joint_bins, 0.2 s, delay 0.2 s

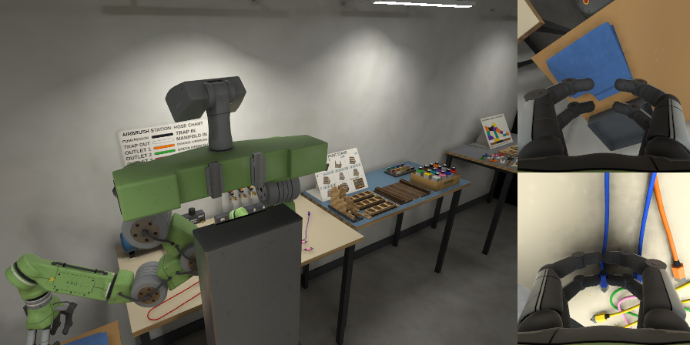R joints 3 -9 25 82 139 121 168, 444 -216 5, 1 0 -100, 84 -54 0, 0, tips 18 -8 130, 18 6 130, -18 11 129, -18 -13 129. L joints 72 -45 91 69 65 -154 -35, 181 500 201, 0 0 -100, -88 48 0, 25, tips 19 21 130, 18 -20 131, -18 -20 130, -18 21 131. Torso joints 840. Base. Camera -668 265 982, 81 -43 -39, -48 -88 -3

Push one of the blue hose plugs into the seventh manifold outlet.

128 127 131 130 124 134 124 0 128 128 128 128 127 127 128 127 128 128 128 128 128 128 128 128 128 128 128 52 128 128 128 128 128 128 128 128 128 128 128 128 128 128 128 128
